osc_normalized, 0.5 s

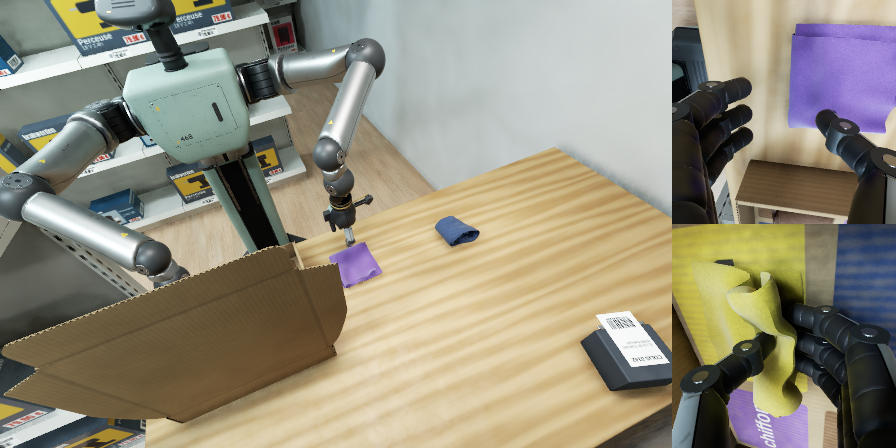R 656 -148 29, 33 0 -95, -95 1 -33, 11, tips 0 -16 145, 23 13 147, 0 13 146, -23 13 147. L 500 294 93, -11 0 -99, 99 -1 -11, 51, tips 0 35 145, 23 -33 147, 0 -33 147, -23 -33 147. Base. Camera 1071 142 805, -65 15 -74, 35 93 -12

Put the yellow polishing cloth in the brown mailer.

[-0.049, 0.002, -0.008, -0.003, 0.231, 0.000, 0.64, 0.000, -0.012, 0.000, 0.000, 0.035, -0.001, 0.000, 0.028, 0.000, 0.000, 0.034, -0.003, 0.000, 0.000, 0.000, 0.000, 0.000, 0.000, 0.19, 0.000, 0.000, 0.000, 0.000, 0.000, 0.000, 0.000, 0.000, 0.000, 0.000, 0.000, 0.000, 0.000, 0.000, 0.000]
